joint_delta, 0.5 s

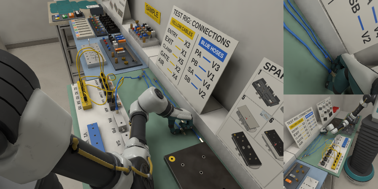R joints 4 27 79 -19 -82 62, 354 -545 848, -29 -20 -94, 38 -92 7, 9, tips 17 30 106, 18 64 108, 6 44 74, -10 40 66, -21 39 59. Torso joints 446. Base. Camera -157 -351 1480, 77 -4 -64, -6 -100 0

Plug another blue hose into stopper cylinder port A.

R499501504500496499491t500506501i501490500m500500500r500500500l500500500 B500500500
